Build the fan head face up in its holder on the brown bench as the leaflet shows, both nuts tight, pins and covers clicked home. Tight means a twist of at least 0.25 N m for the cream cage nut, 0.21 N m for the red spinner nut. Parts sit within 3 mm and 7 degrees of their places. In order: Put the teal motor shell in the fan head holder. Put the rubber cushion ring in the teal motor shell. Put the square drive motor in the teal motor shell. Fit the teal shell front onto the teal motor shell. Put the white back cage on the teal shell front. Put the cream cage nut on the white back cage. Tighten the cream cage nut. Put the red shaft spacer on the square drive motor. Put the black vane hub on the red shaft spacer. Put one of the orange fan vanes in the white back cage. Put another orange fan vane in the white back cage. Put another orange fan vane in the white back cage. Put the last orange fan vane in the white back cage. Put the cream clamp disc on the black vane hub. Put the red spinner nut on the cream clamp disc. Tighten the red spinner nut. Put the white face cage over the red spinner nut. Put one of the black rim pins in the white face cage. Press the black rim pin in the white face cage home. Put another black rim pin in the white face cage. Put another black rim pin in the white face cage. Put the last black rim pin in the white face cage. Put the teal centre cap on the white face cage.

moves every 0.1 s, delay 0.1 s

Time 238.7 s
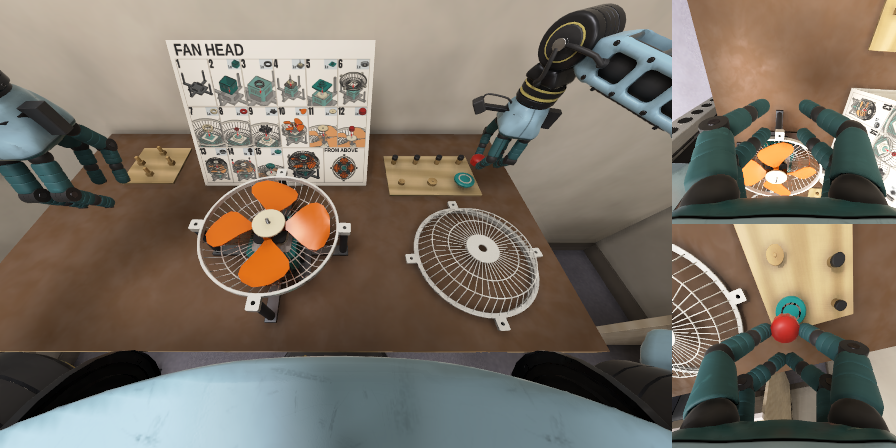C557 R582588346500600501527499596025t519481631i519522631m481508630r481496629e612541276 L412564307500600500497500600030t518523631i519477631m481477631r481523631e372542250 E500557

R437484477499478501500
R438485476499477500500e484487515
R438485477499477501500
R439486477499476501500
R439487477499476501500
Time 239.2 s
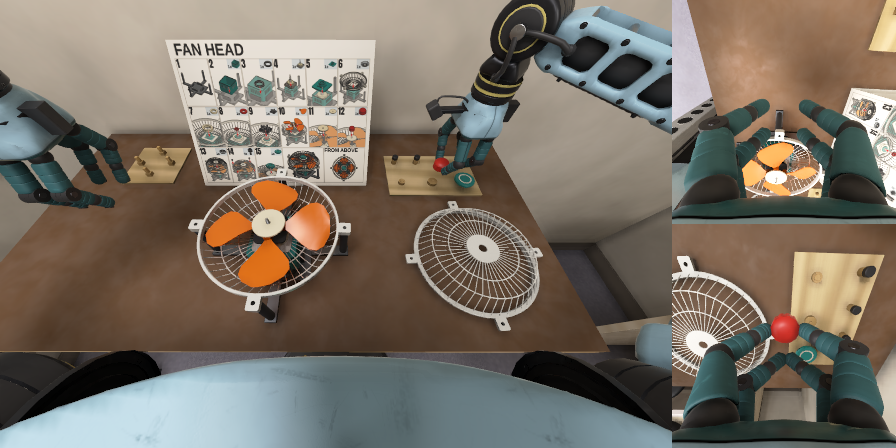C557 R556581337501600500494500600025t519481631i519522631m481508630r481496629e607537281 L412564307500600500497500600030t518523631i519477631m481477631r481523631e372542250 E500557

R440488477500476501500
R439488477500477501500
R439489477500477501500
R438489476499477501500e461488521
R437490476499477501500e458486519
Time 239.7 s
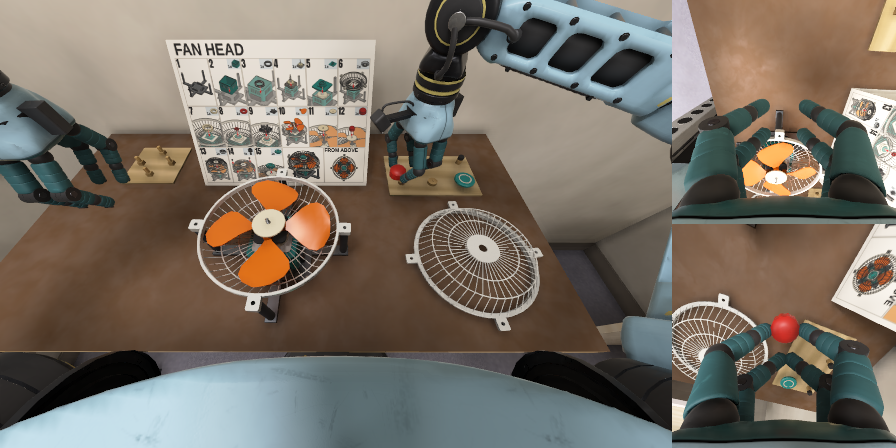C557 R533576329501600500464500593025t519481631i519522631m481508630r481496629e595533290 L412564307500600500497500600030t518523631i519477631m481477631r481523631e372542250 E500557

R437490476500477501500e454488518
R436491476500478501500e451491517
R436492476500478501500e448492514
R436493476500480501500
R436495475500481501500
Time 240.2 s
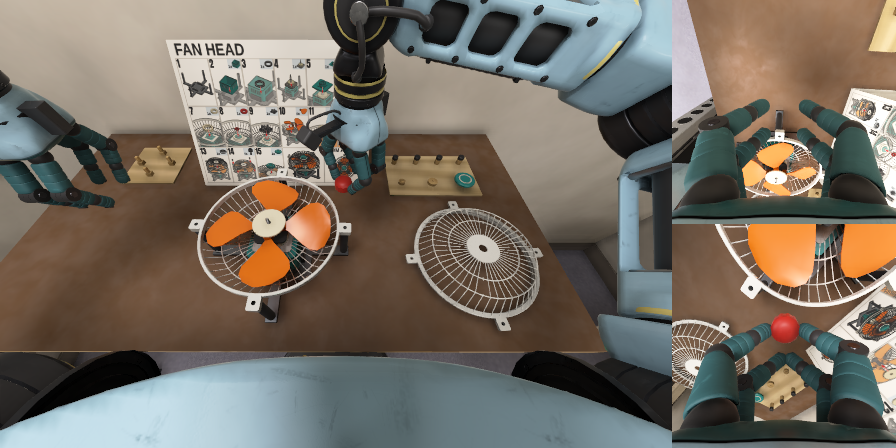C557 R506572320501600500435501576025t519481631i519522631m481508630r481496629e576528298 L412564307500600500497500600030t518523631i519477631m481477631r481523631e372542250 E500557

R437500475500482501500
R439505476500483502500
R450512481500487502500
R464516486500491502500
R481513492500495501500
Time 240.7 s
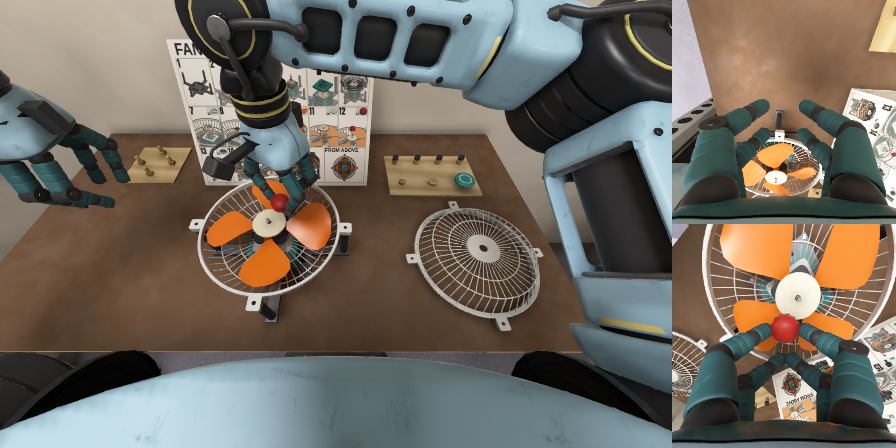C557 R477572310501600499416501555025t519481631i519522631m481508630r481496629e552527300 L412564307500600500497500600030t518523631i519477631m481477631r481523631e373542250 E500557

hold
R499502498
hold
hold
hold
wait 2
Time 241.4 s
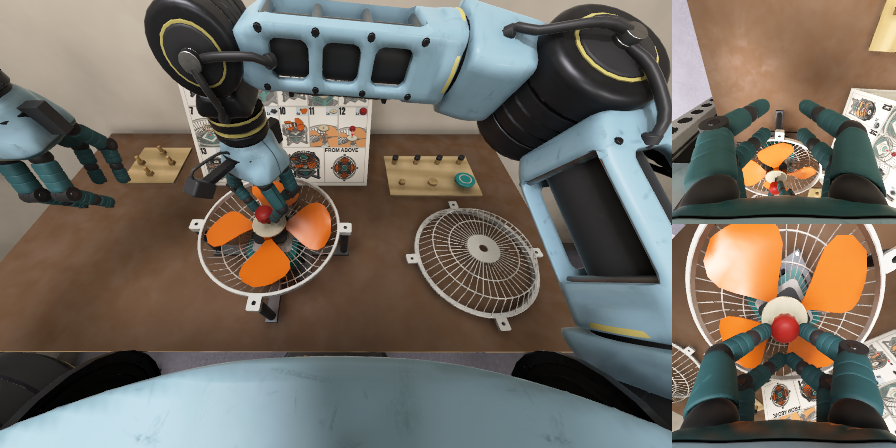C557 R472576308500600499414500551025t519481631i519522631m481508630r481496629e548529300 L412564307500600500497500600030t518523631i519477631m481477631r481523631e373542250 E500557

hold
hold
R502499499
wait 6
R501500498
R501501498500500501500
R501502498
R501503498
